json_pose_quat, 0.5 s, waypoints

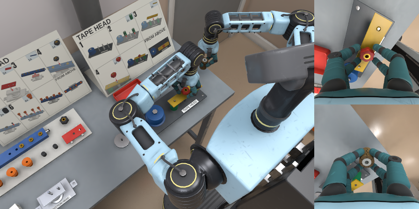R 436 -256 951, 0 0 -100, -67 -74 0, 9, tips 19 -12 131, 19 13 131, -19 13 130, -19 -12 130. L 374 -82 955, -1 0 -100, -92 -39 1, 26, tips 19 21 131, 19 -21 131, -19 -21 131, -19 21 131. Base. Camera 14 370 1816, 39 -32 -87, -64 -77 0
{"right": {"position": [0.436, -0.256, 0.951], "rotation": [0.001, 0.933, -0.361, 0.001], "gripper": 0.009, "thumb": [0.019, -0.012, 0.131], "index": [0.019, 0.013, 0.131], "middle": [-0.019, 0.013, 0.130], "ring": [-0.019, -0.012, 0.130]}, "left": {"position": [0.374, -0.082, 0.955], "rotation": [0.003, 0.834, -0.552, -0.004], "gripper": 0.026, "thumb": [0.019, 0.021, 0.131], "index": [0.019, -0.021, 0.131], "middle": [-0.019, -0.021, 0.131], "ring": [-0.019, 0.021, 0.131]}, "base": [0.000, 0.000, 0.000]}

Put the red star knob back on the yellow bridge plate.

{"right": {"position": [0.435, -0.256, 0.951], "gripper": 0.000, "thumb": [0.018, -0.007, 0.128], "index": [0.019, 0.004, 0.127], "middle": [-0.019, 0.004, 0.127], "ring": [-0.019, -0.003, 0.127]}, "left": {"position": [0.374, -0.083, 0.955], "rotation": [0.001, 0.996, -0.084, -0.006], "gripper": 0.027, "index": [0.019, -0.021, 0.132], "ring": [-0.019, 0.022, 0.132]}}
